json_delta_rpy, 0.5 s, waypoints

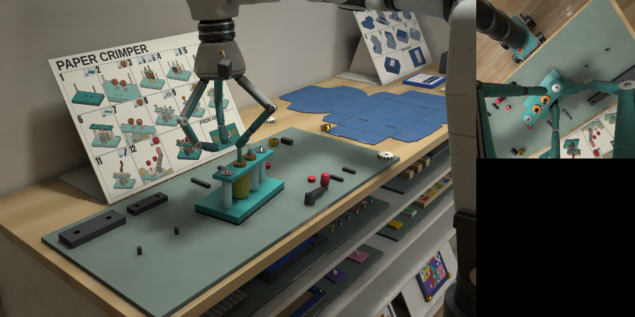R 432 109 123, -10 2 -99, 92 37 -9, 35, tips 0 -23 167, 20 12 168, -21 12 168. Base. Camera -152 692 485, 63 -66 -40, -72 -69 -1

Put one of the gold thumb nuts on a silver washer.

{"arm": {"position": {"x": 1.0, "y": 0.5, "z": 0.1}, "grip": 0.42, "thumb": {"thumb_x": 0.0, "thumb_y": -32.0, "thumb_z": 26.0}, "index": {"index_x": 26.0, "index_y": 14.0, "index_z": 26.0}, "middle": {"middle_x": -25.0, "middle_y": 15.0, "middle_z": 26.0}}, "base": {"forward": 0.0, "left": -0.1, "turn_left": 0.0}}
